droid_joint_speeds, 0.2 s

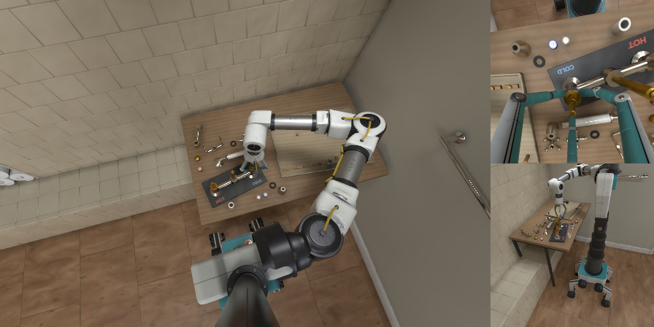R joints 85 54 -97 119 -100 81 -163, 394 -164 867, 0 0 -100, 66 75 0, 29, tips 0 -21 199, 19 11 199, -17 10 199. Torso joints 366. Base. Camera 56 -25 1865, 34 -10 -93, -30 -95 0

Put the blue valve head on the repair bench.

[0.09, 0.03, 0.07, 0.07, 0.08, 0.10, 0.15, 0.92, 0.000, 0.000, 0.000, 0.000, 0.000, 0.000, 0.000, 0.000, 0.000, 0.000, 0.000, 0.000, 0.00]
